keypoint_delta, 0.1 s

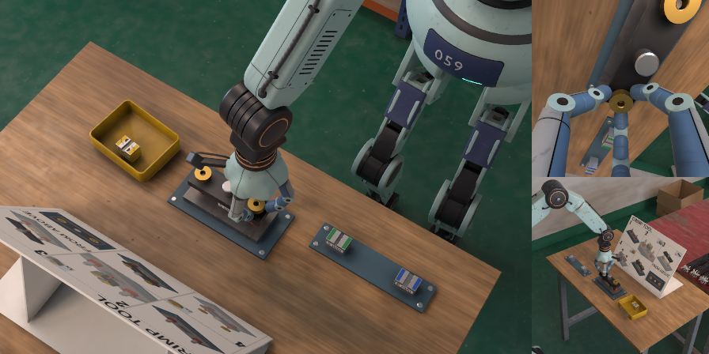R -7 1114 586, 0 100 0, 60 0 80, 26, tips 0 -20 147, 19 10 147, -18 11 147. Base. Camera 1191, 1 87 50, 100 -1 0

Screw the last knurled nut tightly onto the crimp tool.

R500500500493501490507501510t500492499i506504499m493504500 B500500500
